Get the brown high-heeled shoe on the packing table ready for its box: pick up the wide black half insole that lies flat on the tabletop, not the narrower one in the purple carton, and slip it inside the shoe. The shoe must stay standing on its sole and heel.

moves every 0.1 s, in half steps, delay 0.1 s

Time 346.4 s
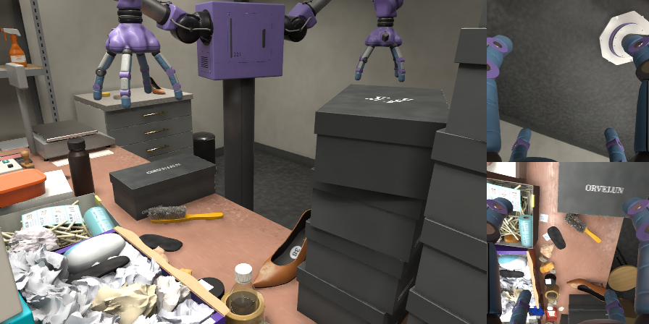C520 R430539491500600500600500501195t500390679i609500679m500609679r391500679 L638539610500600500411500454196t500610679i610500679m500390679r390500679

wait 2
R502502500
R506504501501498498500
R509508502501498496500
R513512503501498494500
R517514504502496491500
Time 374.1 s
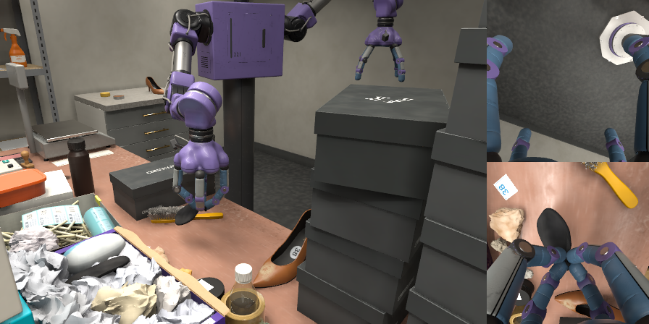C520 R474606458497600500600503504011t500483674i512499674m502514674r489497673 L638539610500600500411500454196t500610679i610500679m500390679r390500679

Rm498481488
R507496496498502499500t500511494
R537482483489508490500
R568466468483512479500
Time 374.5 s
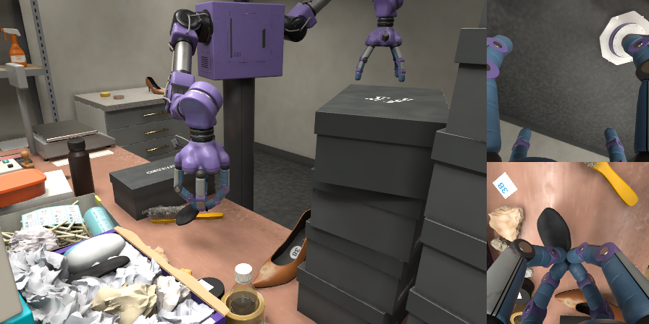C520 R477605456500600497600500501011t500483675i513498674m502514674r489498674 L638539610500600500411500454196t500610679i610500679m500390679r390500679

R583462460480514476500i479502487
R583468460480516474500r518502488
R579478461480516474500
R575486462479516472500t500511493r519502488
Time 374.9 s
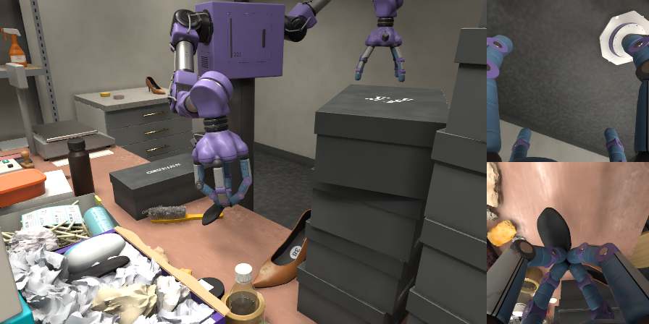C520 R495598447517597482598482492011t500484675i512499675m502514674r489497674 L638539610500600500411500454196t500610679i610500679m500390679r390500679

R572494467479516470500m498480487
R568500468479516470500i479501486
R565504469481514470500
R561506471483514469500
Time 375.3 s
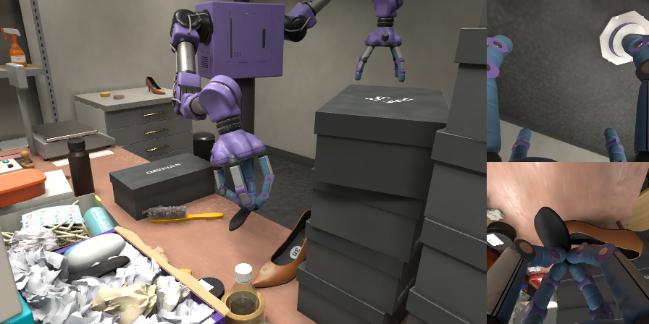C520 R510597439533588467591460485011t500483675i512499675m502514675r489497674 L638539610500600500411500454196t500610679i610500679m500390679r390500679

R553506473483514469500
R548506477482514467500
R543510480482512467500
R537514483482512467500
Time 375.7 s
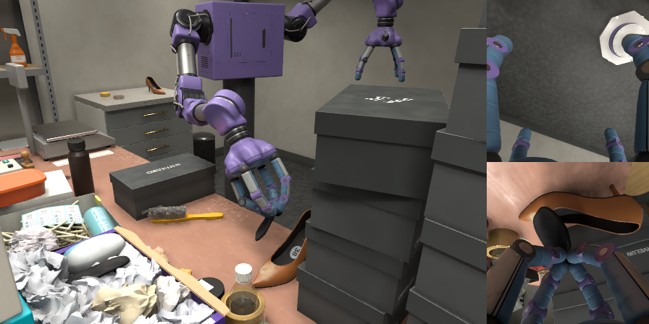C520 R522598434548575454578440483011t500483675i512499675m502514674r489497674 L638539610500600500411500454196t500610679i610500679m500390679r390500679

R532518486484512467500
R528516487486510468500
R515510492491506479500
hold
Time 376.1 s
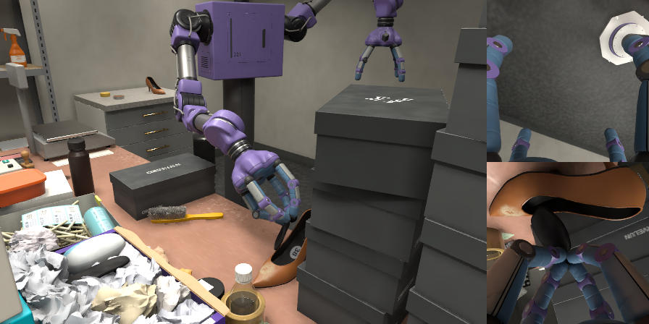C520 R528600431558560445563424484011t500483675i512499675m502514674r489497674 L638539610500600500411500454196t500610679i610500679m500390679r390500679

R500504502
hold
R500502500
hold
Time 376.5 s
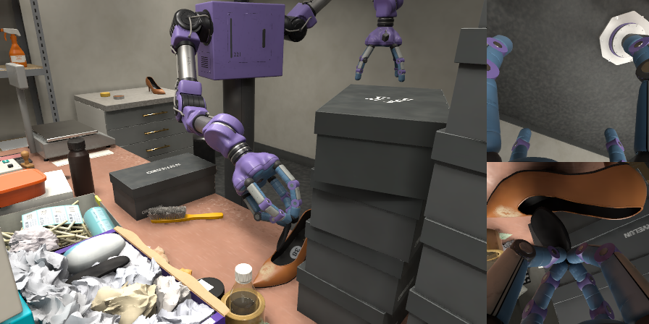C520 R528600431558559444562424484011t500483675i512499675m502514674r489497674 L638539610500600500411500454196t500610679i610500679m500390679r390500679

hold
hold
R501510498501502494500
R503522493504506489500
R501530494504506489500
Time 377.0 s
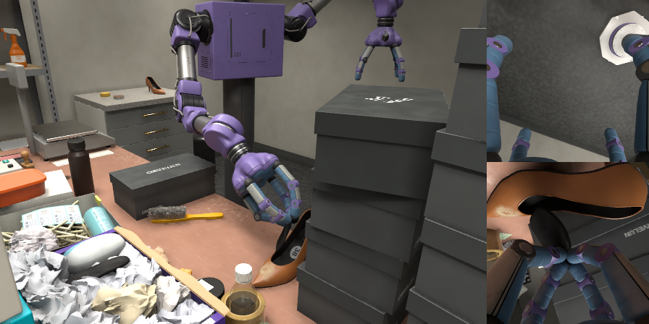C520 R528601430559558444560422483011t500483675i512499675m502514674r489497674 L638539610500600500411500454196t500610679i610500679m500390679r390500679

R501530496
R500532498
R502530500500500498500
R500526502498496500500
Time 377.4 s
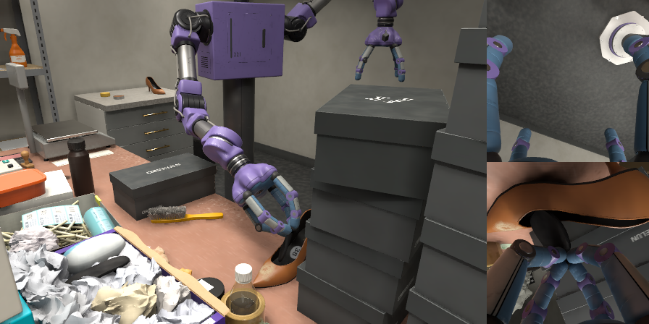C520 R528608429560556443557420481011t500483675i512499675m502514674r489497674 L638539610500600500411500454196t500610679i610500679m500390679r390500679

R497522503495492503500
R497512503491484504500
R497508507489478505500
R497502507485476508500
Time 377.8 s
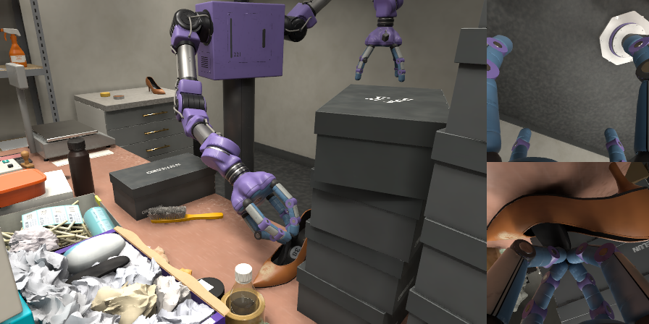C520 R528612430564555446559420490011t500483675i512499675m502514674r489497674 L638539610500600500411500454196t500610679i610500679m500390679r390500679

R497502507485476508500
R497502507485474508500
R496502507487474507500
R496504507487474507500
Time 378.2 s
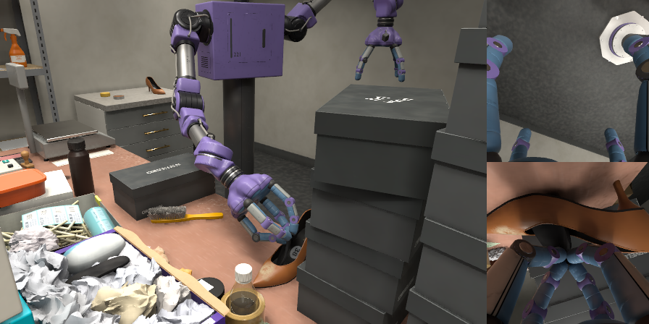C520 R528612432569553451564423507011t500484675i512499675m502514674r489497674 L638539610500600500411500454196t500610679i610500679m500390679r390500679

R497502507487474505500
R497502507485474506500
R496504507485476508500
R496504507487476507500
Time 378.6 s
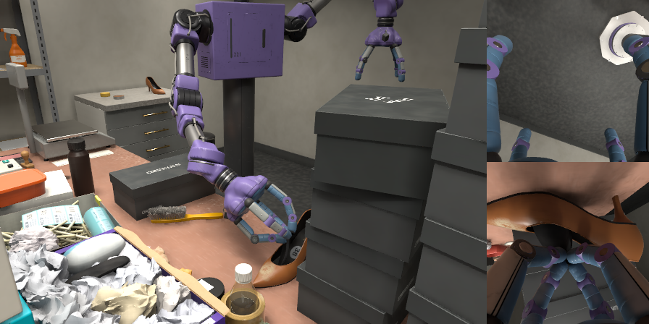C520 R527613434576552461564429529011t500484675i512499675m501514674r489497674 L638539610500600500411500454196t500610679i610500679m500390679r390500679

R497502505489476507500
R499502504493484504500
hold
hold
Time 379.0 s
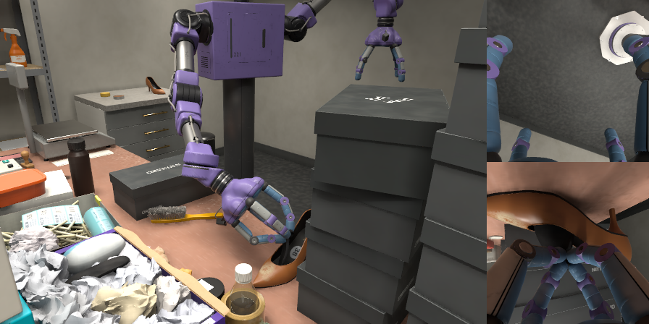C520 R527613435579552467561434543011t500484675i512499675m501514674r489497674 L638539610500600500411500454196t500610679i610500679m500390679r390500679

hold
R500498500t500509494i482501488m499483489r516503489
R500494500t500501499i495501496m499495497r503503497
R498492500t500487503i515501503m499514503r483503504
R498486500t500483504i521501504m498520504r477503505
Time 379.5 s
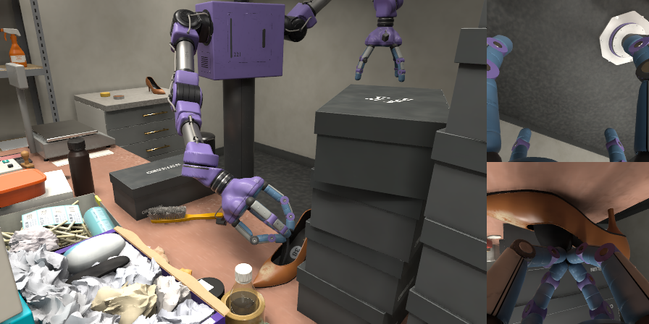C520 R527612435579552467561434543013t500482675i513499675m501514675r488497674 L638539610500600500411500454196t500610679i610500679m500390679r390500679

R495476503t500483504i523501504m498521504r477502505
R491466504500500502500t500492501i513500502
R491460506502500508500t500498500i504500501m500504501r496500501
R494456510506500515500t500501500
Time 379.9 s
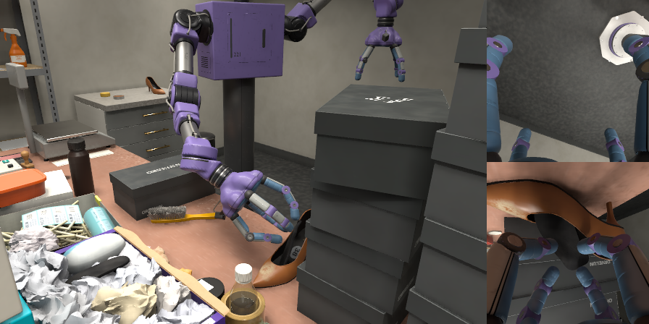C520 R525607436578553467562434542051t500465679i535500679m500536679r464500679 L638539610500600500411500454196t500610679i610500679m500390679r390500679

R501452514512498524500i499500500m500498500r502500499
R508448515513498530500
R512444516514498534500m500499500
R510450516516500533500
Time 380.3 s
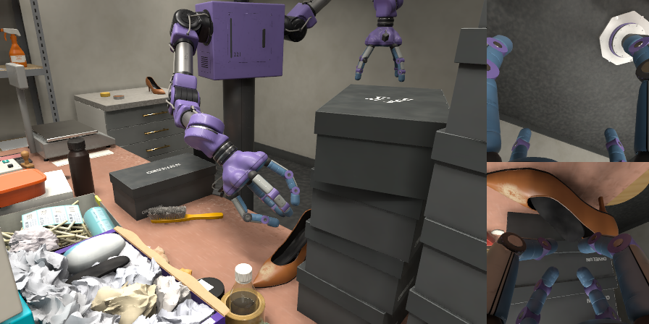C520 R525597439567568472573444538049t500466679i534500679m500534679r466500679 L638539610500600500411500454196t500610679i610500679m500390679r390500679

R506466509511500522500
hold
hold
hold
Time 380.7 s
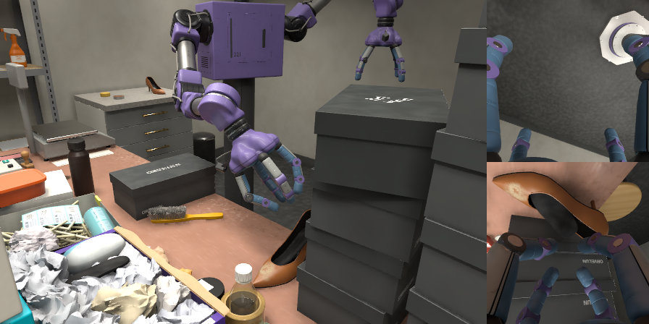C520 R526592441558578476580451535048t500466679i534500679m500534679r466500679 L638539610500600500411500454196t500610679i610500679m500390679r390500679

hold
hold
Rt500504500i500500501m500500501r500500501
Rt500517500i498502504m500498504r501501505
Rt500541493i497503507m500497507r502502508
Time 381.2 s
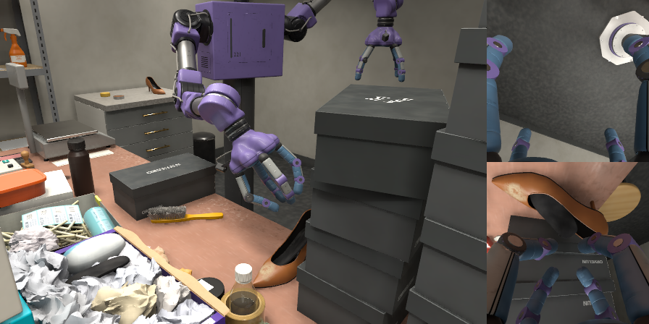C520 R526592441558578476580451535046t500468679i534500680m500534680r466500679 L638539610500600500411500454196t500610679i610500679m500390679r390500679

Rt500554483i504505510m500504510r500503509
Rt500543482i497504505m499497505r503503506
hold
Rt500509494i494501500m500494500
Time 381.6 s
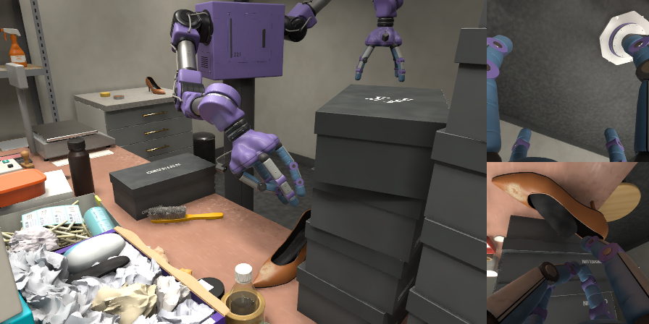C520 R526592441558578476580451535000t500522664i535505689m499535689r465503690 L638539610500600500411500454196t500610679i610500679m500390679r390500679

Rt500501499i496500499m500496499r503500499
Rt500497502i487498489m500492491r507499491
Rt500489508i495496470m501488470r505497470
Rt500484511i501495452m501498451r501497451
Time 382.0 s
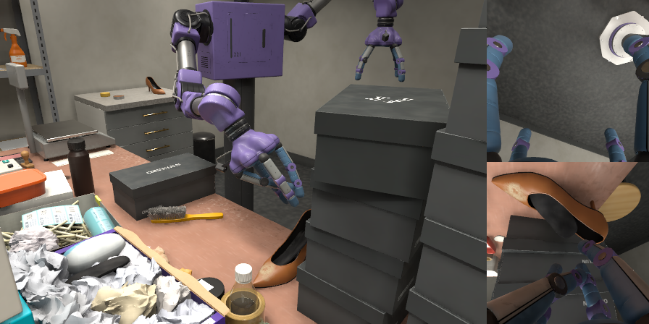C520 R526592441558578476580451535000t500525663i522504683m499528685r474503685 L638539610500600500411500454196t500610679i610500679m500390679r390500679

Rt500477515i513497455m501505450r489498453
Ri514498473m501500465
Rm500502484
Rt500495503i505500497m500503496r496499497
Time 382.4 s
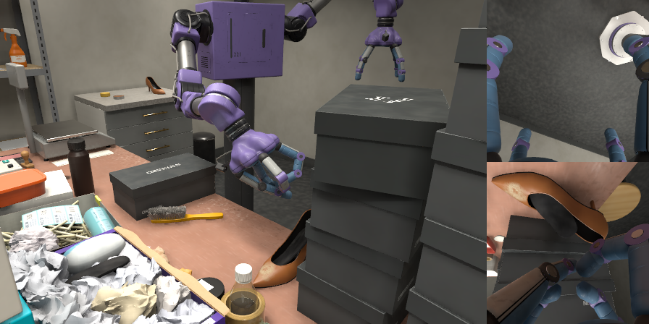C520 R526592441558578476580451535009t500503677i531500634m500532636r469501633 L638539610500600500411500454196t500610679i610500679m500390679r390500679

Rm500501496
R502500500504510499500
R503500497513526493500r499500500
R507502494522540487500
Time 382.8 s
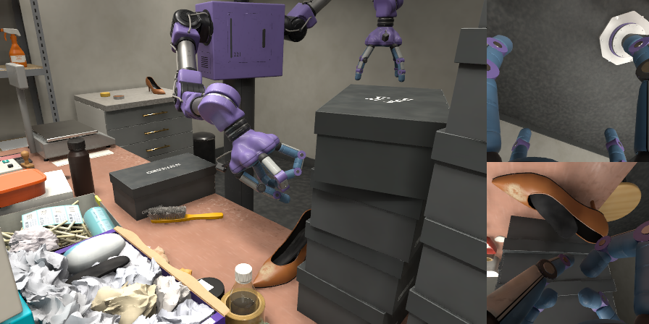C520 R526592440557578475581450530014t500500679i534500632m500534633r466500632 L638539610500600500411500454196t500610679i610500679m500390679r390500679

R508504492529550483500
R512506489532558480500
R516508488534562478500
R517512486535566473500
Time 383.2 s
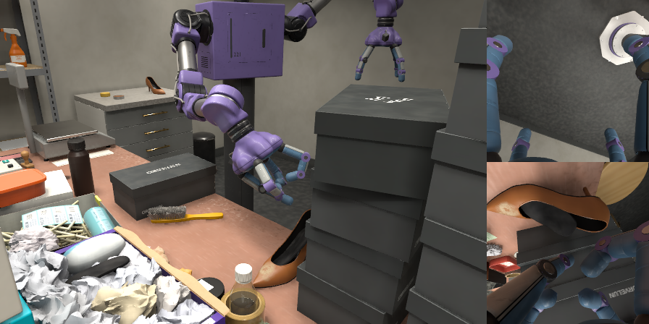C520 R528592439557577471579439493014t500500679i534500632m500534632r466500632 L638539610500600500411500454196t500610679i610500679m500390679r390500679

R519514483536568471500
R521518483538568469500
R522518480537568467500
R522522480537568467500
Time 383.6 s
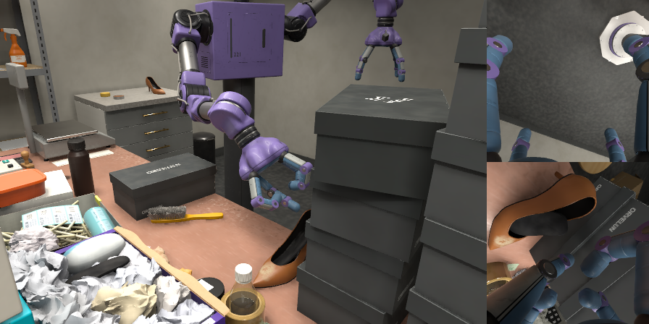C520 R532596434556574463543435437014t500500679i534500632m500534632r466500632 L638539610500600500411500454196t500610679i610500679m500390679r390500679

R524524480535566467500
R524524480533562466500
R520524481531556466500
R519522483528550469500
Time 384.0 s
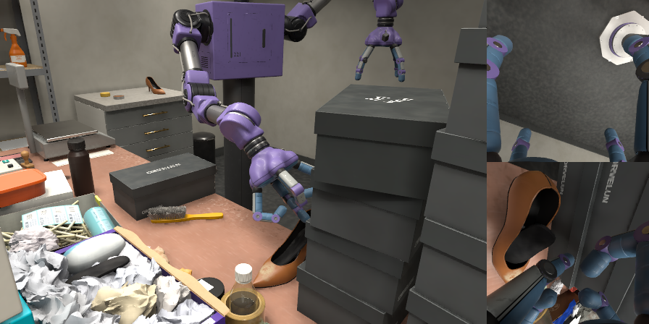C520 R537601430555570455492451413014t500500679i534500632m500534632r466500632 L638539610500600500411500454196t500610679i610500679m500390679r390500679

R517522484525544474500
R512516489516532482500
R505506495506516490500
hold
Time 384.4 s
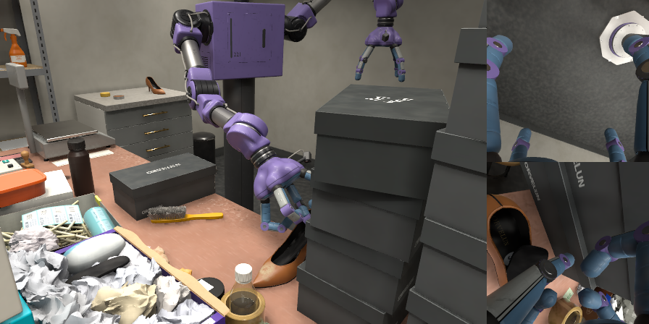C520 R540604427554569451461469413014t500500679i534500632m500534632r466500632 L638539610500600500411500454196t500610679i610500679m500390679r390500679

hold
hold
R500512500
R500526498
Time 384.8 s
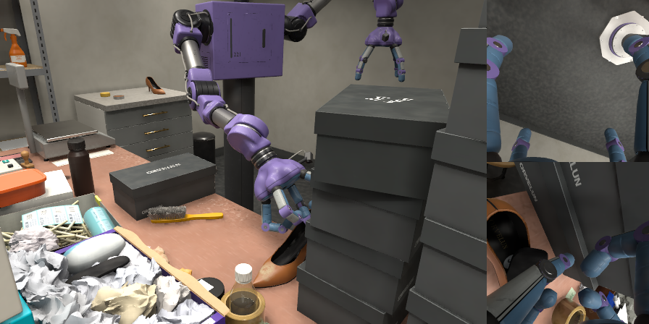C520 R540605427554568451460469414014t500500679i534500632m500534632r466500632 L638539610500600500411500454196t500610679i610500679m500390679r390500679

R500534498
R498530499
R497526503
R497518507
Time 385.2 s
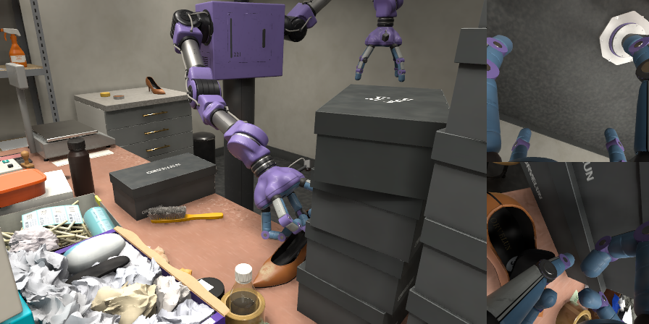C520 R540611427554568451460469414014t500500679i534500632m500534632r466500632 L638539610500600500411500454196t500610679i610500679m500390679r390500679

R496512511
R497506513
R495502515
R495502515
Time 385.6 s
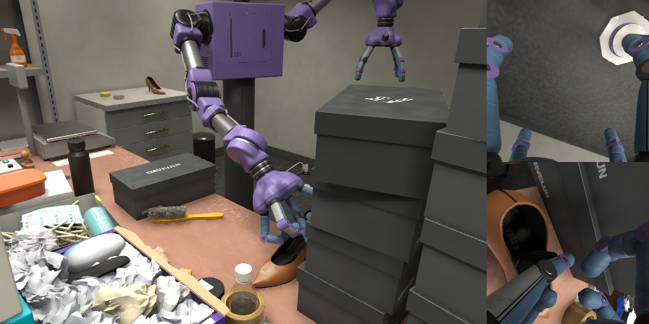C520 R539613429554568451460469414014t500500679i534500632m500534632r466500632 L638539610500600500411500454196t500610679i610500679m500390679r390500679

R493502514
R493502514
R491500512
R490500511
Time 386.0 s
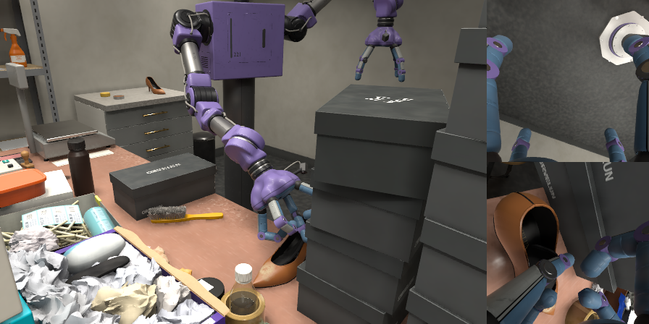C520 R538614432554568451460469414014t500500679i534500632m500534632r466500632 L638539610500600500411500454196t500610679i610500679m500390679r390500679

R491488506
R493476504
R494468501
R494470501
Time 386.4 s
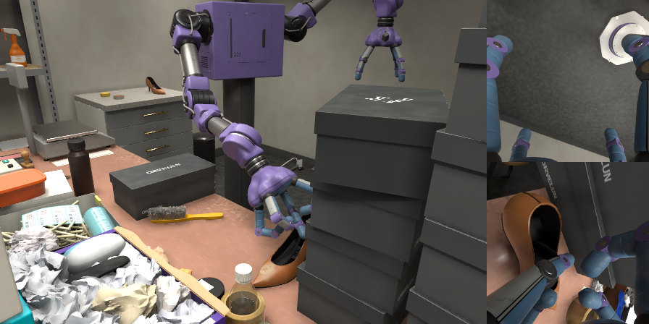C520 R536610433554568451460469414014t500500679i534500632m500534632r466500632 L638539610500600500411500454196t500610679i610500679m500390679r390500679

R496482501
hold
hold
R498498500518516490500
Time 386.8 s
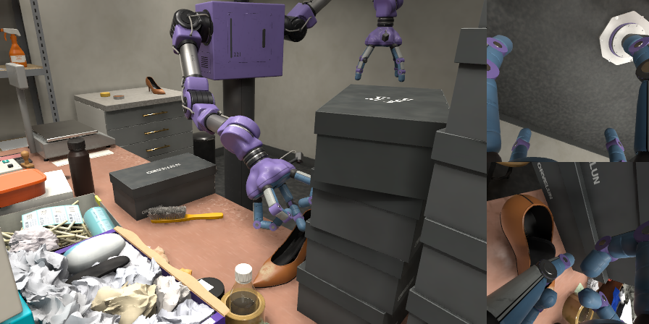C520 R535607434554568451460469414014t500500679i534500632m500534632r466500632 L638539610500600500411500454196t500610679i610500679m500390679r390500679

R497494503534534478500
R499492502547546471500
R499496504552552467500
R499500504556558466500
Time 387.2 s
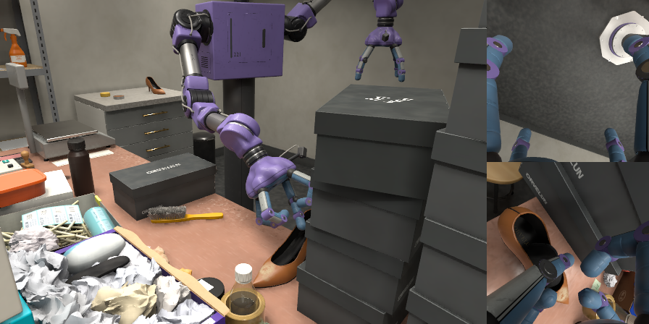C520 R535606434553572455436499423014t500500679i534500632m500534632r466500632 L638539610500600500411500454196t500610679i610500679m500390679r390500679

R499508506558562468500
R501508504557564470500
R499512504555562473500
R499514504548554477500
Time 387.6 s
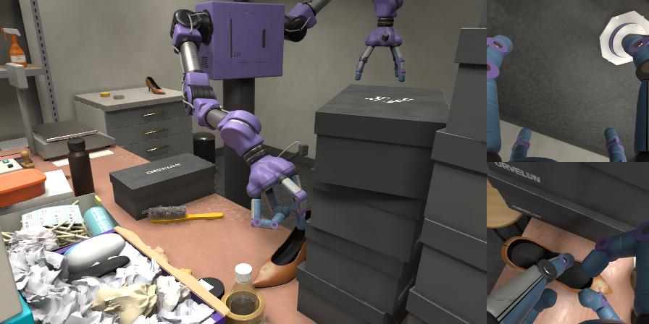C520 R535608436552577462415541467014t500500679i534500632m500534632r466500632 L638539610500600500411500454196t500610679i610500679m500390679r390500679

R499514502539546481500
R499508502524528490500
hold
hold
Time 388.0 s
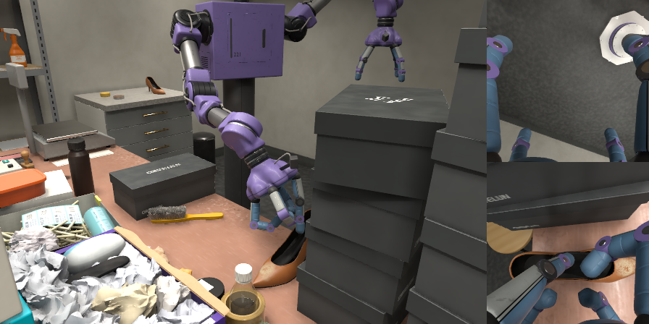C520 R534610436551580467416554502014t500500679i534500632m500534632r466500632 L638539610500600500411500454196t500610679i610500679m500390679r390500679

hold
R502514500
R502528500
R500534500
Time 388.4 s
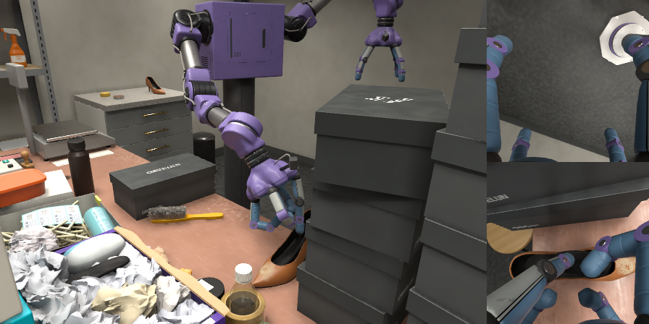C520 R534612436551580467416554502014t500500679i534500632m500534632r466500632 L638539610500600500411500454196t500610679i610500679m500390679r390500679

R498532500
R498530500
R498528500
R500524500
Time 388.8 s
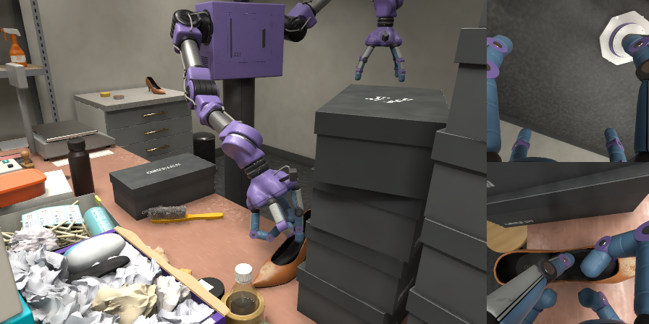C520 R534619436551580467416554502014t500500679i534500632m500534632r466500632 L638539610500600500411500454196t500610679i610500679m500390679r390500679

R499522502t500499500
R500520500
R498520500498500500500
R495514495494500501500
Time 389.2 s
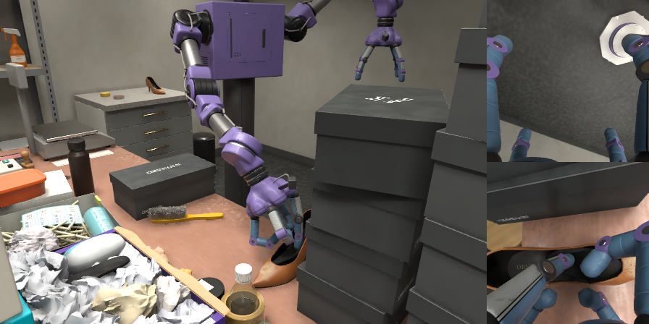C520 R534623436551580467416554501015t500500678i534500632m500534632r466500632 L638539610500600500411500454196t500610679i610500679m500390679r390500679

R492512494493502504500
R491510490493502504500
R491510490493500504500t500501500
R489510490493500504500
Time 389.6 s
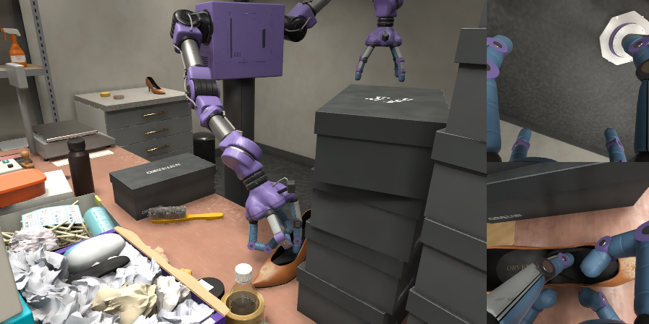C520 R533625435549579463415553500015t500499679i534500632m500534632r466500632 L638539610500600500411500454196t500610679i610500679m500390679r390500679

R489510490493502504500
R490510492493502504500
R492508492493500504500
R495494495
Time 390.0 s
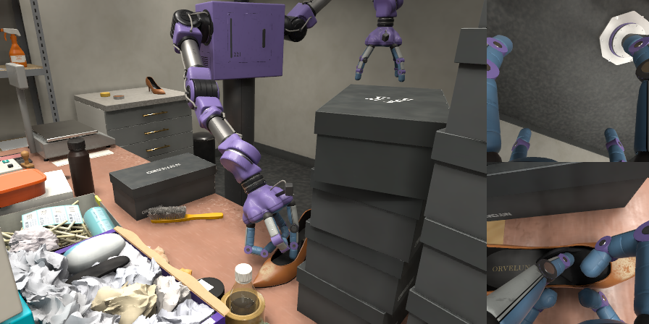C520 R530628433547578458414550497015t500500679i534500632m500534632r466500632 L638539610500600500411500454196t500610679i610500679m500390679r390500679

R500478498500500500500t500501500
R502468501
R504464501503500497500
R505458505505500497500
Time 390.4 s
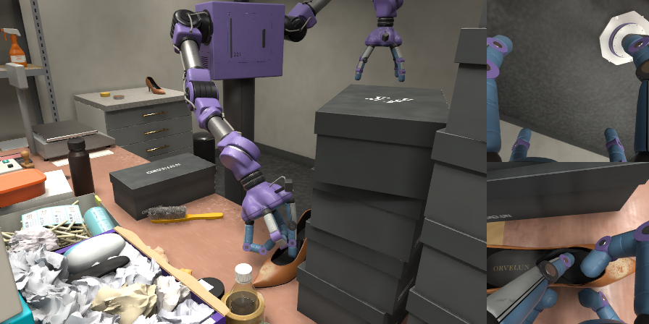C520 R530623433546578458413550497014t500500679i534500632m500534632r466500632 L638539610500600500411500454196t500610679i610500679m500390679r390500679

R504452507505500497500t500499500
R507450511507500496500
R507452511
R506468507504498499500
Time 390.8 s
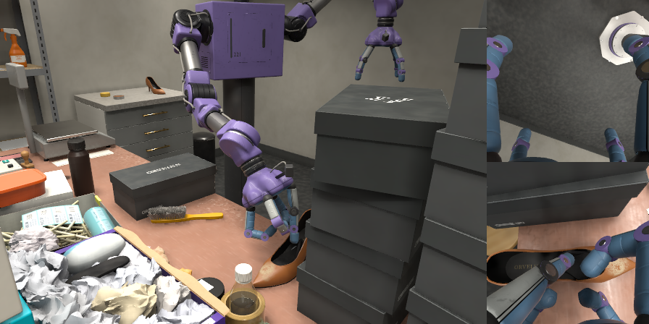C520 R531613434548578461415552499014t500500679i534500632m500534632r466500632 L638539610500600500411500454196t500610679i610500679m500390679r390500679

hold
hold
hold
R485480499
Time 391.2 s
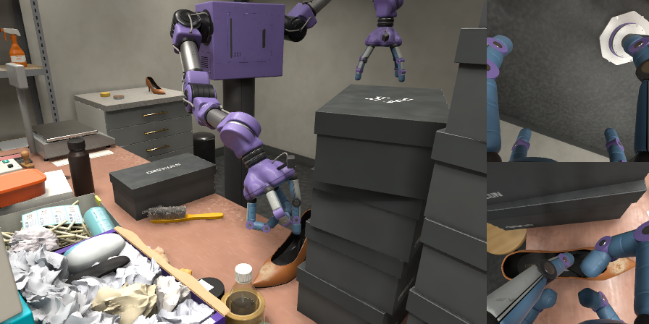C520 R532610435549579463415552499015t500500679i534500632m500534632r466500632 L638539610500600500411500454196t500610679i610500679m500390679r390500679

R469460499
R452454499500502502500
R446462498503502505500
R437468496504502509500
